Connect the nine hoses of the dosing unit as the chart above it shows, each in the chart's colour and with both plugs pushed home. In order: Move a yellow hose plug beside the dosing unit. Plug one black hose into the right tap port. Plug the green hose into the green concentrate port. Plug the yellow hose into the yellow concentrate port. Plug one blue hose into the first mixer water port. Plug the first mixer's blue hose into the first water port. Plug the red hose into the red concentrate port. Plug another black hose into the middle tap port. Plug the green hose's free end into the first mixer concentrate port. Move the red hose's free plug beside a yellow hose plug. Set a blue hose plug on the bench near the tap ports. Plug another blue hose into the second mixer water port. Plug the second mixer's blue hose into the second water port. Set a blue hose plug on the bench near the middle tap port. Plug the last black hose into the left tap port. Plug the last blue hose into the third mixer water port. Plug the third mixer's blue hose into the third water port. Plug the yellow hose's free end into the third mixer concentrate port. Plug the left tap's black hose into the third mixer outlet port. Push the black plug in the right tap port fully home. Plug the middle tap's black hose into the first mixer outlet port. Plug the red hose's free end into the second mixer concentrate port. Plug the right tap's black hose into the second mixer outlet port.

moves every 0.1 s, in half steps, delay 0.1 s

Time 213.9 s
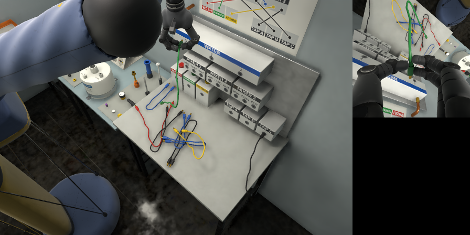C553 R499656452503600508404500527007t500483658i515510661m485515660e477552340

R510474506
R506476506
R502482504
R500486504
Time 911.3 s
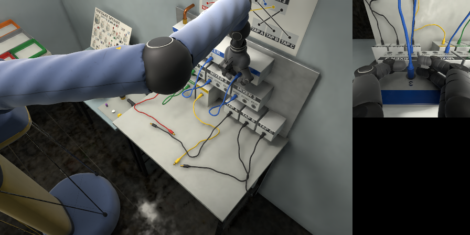C553 R557700449509599508434500575022t500477659i515522660m485522660e489591354

R490484496
R488476492
R486474492
R484472490e498488496
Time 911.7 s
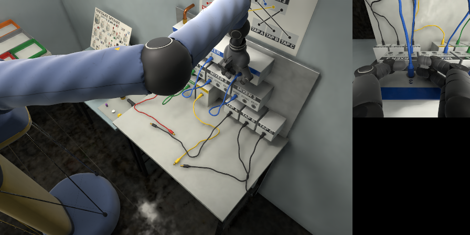C553 R556697448509599508434500575022t500477659i515522660m485522660e489590352

R484472490e496480496
R484470490
R486472488e496480496
R488478490
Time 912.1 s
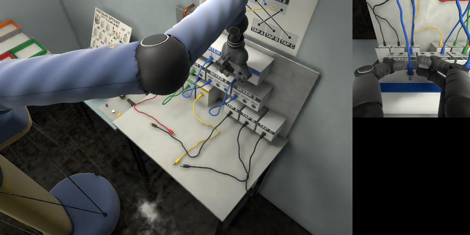C553 R553692446509599508434500575022t500477659i515522660m485522660e488586349

R490484494
hold
hold
R496496500
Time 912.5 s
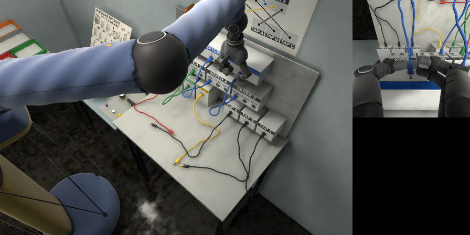C553 R552690444509599508434500575022t500477659i515522660m485522660e487583347

hold
hold
hold
R488496494500498500500m500499500
R480496486500492500500
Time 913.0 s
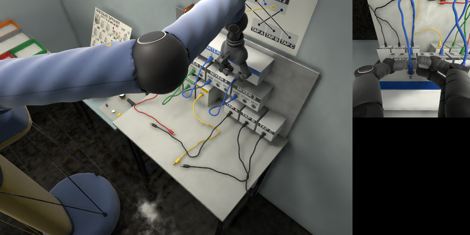C553 R552689444509599508434500575022t500477659i515522660m485522660e487583347

R470496477500486500500
R461494471500482500500
R453492463500478500500e493496454
R445490457498474500500
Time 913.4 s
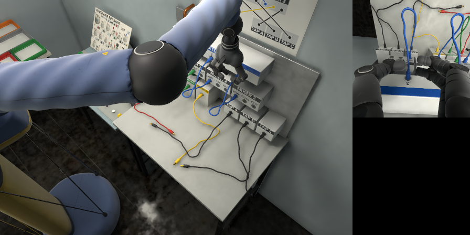C553 R545689439508599509426500567022t500477659i515522660m485521660e486583340

R441490457498472502500
R439496457498470502500
R443500461500468502500
R445504461500466502500
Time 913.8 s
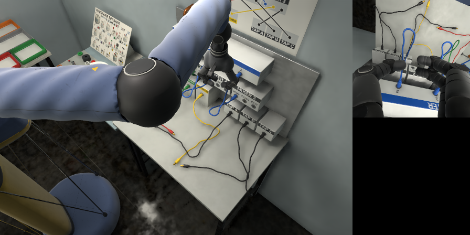C553 R534688430507599509413501550022t500477659i515522660m485521660e483582327

R449506465498466502500e487506460
R455508469498468502500
R457508473500466504500
R459512473500466504500
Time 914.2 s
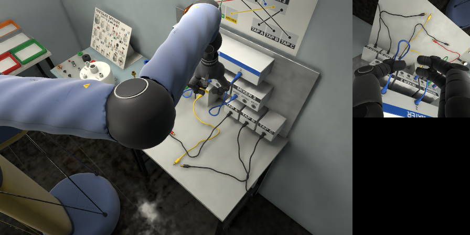C553 R524690422503599510404501527022t500477659i515522660m485521660e480583317

R461518475500466502500
R463520475500468502500e494508478
R466520477498468502500
R468520479500466502500
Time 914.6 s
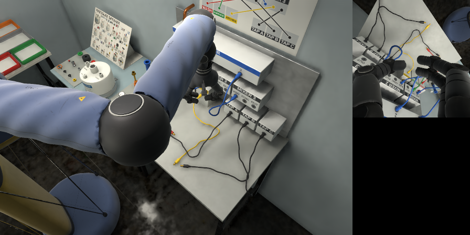C553 R517695416499599510400499502022t500477659i515522660m485521660e478585310

R468524481500466502500
R470522481500466502500
R470522483498466502500
R468522481498468502500
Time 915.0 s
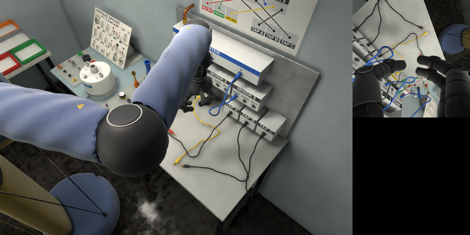C553 R511700412496599509403498477022t500477659i515522660m485521660e477587307

R468522481500468502500
R470522481500466502500e496506488
R472524481500466502500
R474526485498468502500
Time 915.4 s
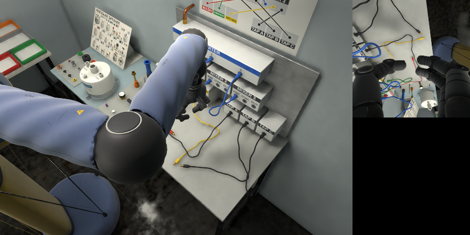C553 R505706408492599507411497454022t500477659i515522660m485521660e476589304

R476528484498468502500
R476530488498466500500
R476530488498466500500
R478530488498466502500
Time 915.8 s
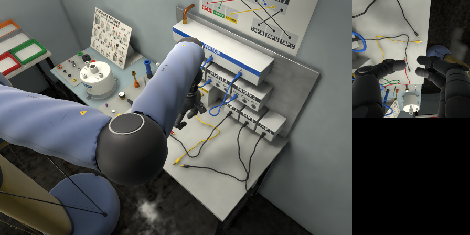C553 R500713405490599504425495434022t500477659i515522660m485521660e476591304

R480532488498466502500e506504512
R480534488498468502500
R480534492498468502500
R482536494498468502500
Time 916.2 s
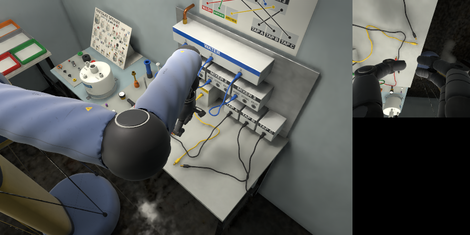C553 R496720402488599500444493417022t500477659i515522660m485521660e478591307

R486538494498466500500
R488538496498466500500
R490540496496468500500e512530524
R492542498496468500500
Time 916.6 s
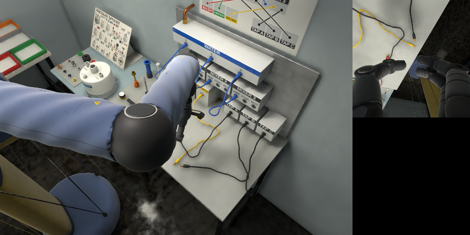C553 R494729401487599495467491406022t500477659i515522660m485521660e480594312

R492544498496466500500
R492542500496466500500
R488542498496468500500
R488542498498468500500
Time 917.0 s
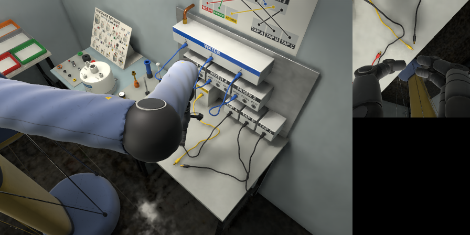C553 R493739400489599489491487401022t500477659i515522660m485521660e483598318

R492542498498468498500e508528524
R492542498496466498500e508540522
R492542500496466498500
R492544500496468498500
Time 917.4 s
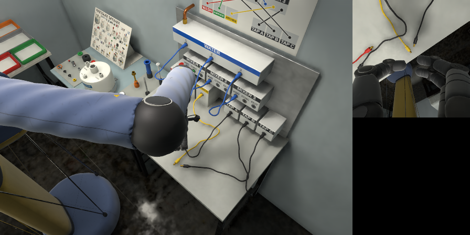C553 R492749400492598484515485402022t500477659i515522660m485521660e485604324

R490546500498468498500e506534524
R490548500498466498500
R490550496496466498500e504544516
R492554496496468498500
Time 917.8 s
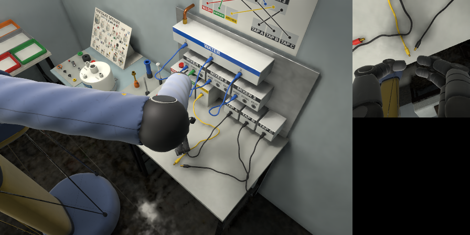C553 R491760400497598480539482409022t500477659i515522660m485521660e486610330

R492560496498468498500e500554512
R494560500498468496500e498554514
R492558498498472496500
R494548500498478496500
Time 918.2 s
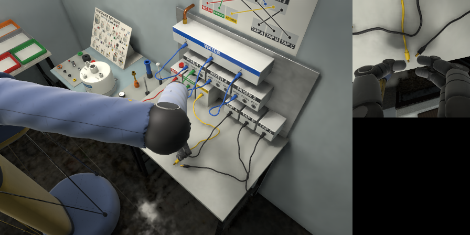C553 R490773399503597477559480422022t500477659i515522660m485521660e487620334

R496534502500482498500
R496522502500488498500
R496512500500494498500
hold
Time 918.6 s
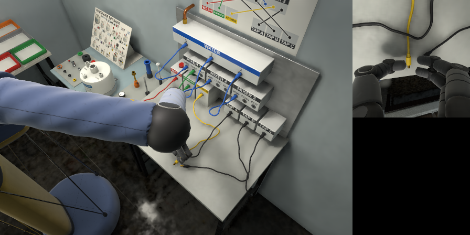C553 R490780400507597477567478429022t500477659i515522660m485521660e487625338

hold
hold
R498500500
R498506500
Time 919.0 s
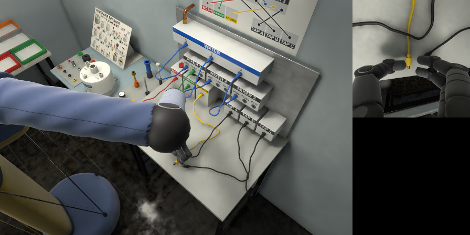C553 R490780399508597477567478429022t500477659i515522660m485521660e487625338

R498512500502500500500
R498514500
R498512500502500502500
R496508500
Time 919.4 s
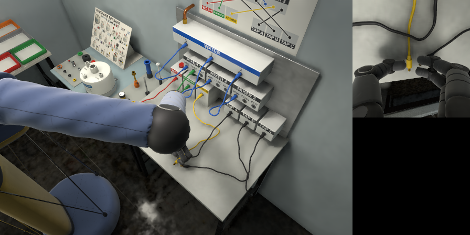C553 R490784399507597478567479429022t500477659i515522660m485521660e487627338

hold
hold
R498498500
hold
hold
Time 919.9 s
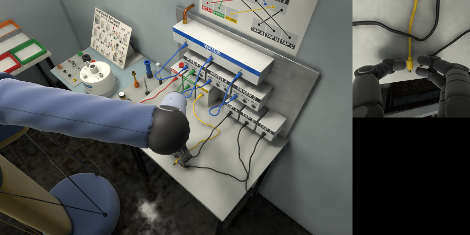C553 R490785399507597478567480429022t500477659i515522660m485521660e487627338

hold
R498498500
R498502500
R498506500
R498508500
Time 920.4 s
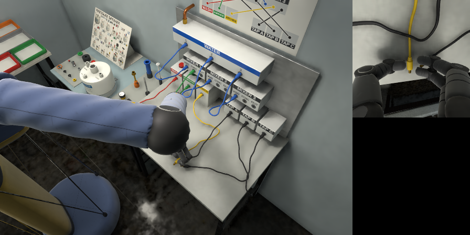C553 R490786399507597478567480429022t500477659i515522660m485521660e487628338

R498506500
R498506500
R496506500
R496506500
